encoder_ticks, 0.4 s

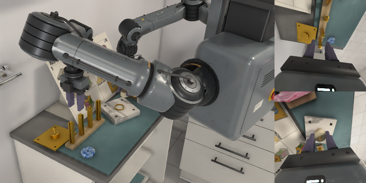R joints 100 9 -111 86 -70 12 69, 495 -15 118, -2 3 -100, -99 -15 1, 36. L joints 121 42 -128 110 -68 16 -101, 470 261 180, 0 0 -100, -96 -27 0, 35. Torso joints 604. Camera -307 769 824, 58 -62 -53, -71 -70 6
3185,2153,790,3028,1250,2189,2828,36,3429,2528,590,3296,1277,2231,896,35,604

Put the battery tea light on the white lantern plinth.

3142,2075,764,2945,1264,2163,2816,26,3429,2529,590,3295,1278,2231,895,34,604
